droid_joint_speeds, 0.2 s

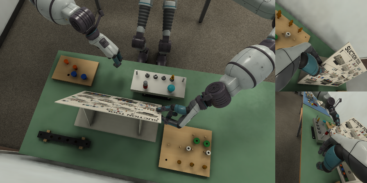R joints 123 67 -80 133 89 -59 8, 576 -148 899, 0 0 -100, 53 85 0, 32, tips 21 32 153, 34 84 155, 9 85 154. L joints -43 122 69 99 141 -24 55, 826 132 942, -9 -97 -21, -86 -3 50, 0, tips 22 -48 153, 24 -70 155, 9 -56 79. Torso joints 276. Base. Camera 1052 104 1772, -35 -10 -93, -19 98 -3

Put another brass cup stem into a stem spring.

[0.00, 0.00, 0.00, 0.00, 0.00, 0.00, 0.00, 0.73, 0.000, 0.000, 0.000, 0.000, 0.000, 0.000, 0.000, 0.000, 0.000, 0.00, 0.00, 0.00, 0.00, 0.00, 0.00, 0.00, 0.98, 0.000, 0.040, -0.002, -0.005, -0.033, -0.003, 0.000, -0.004, 0.005, 0.000, 0.000, 0.000, 0.00]
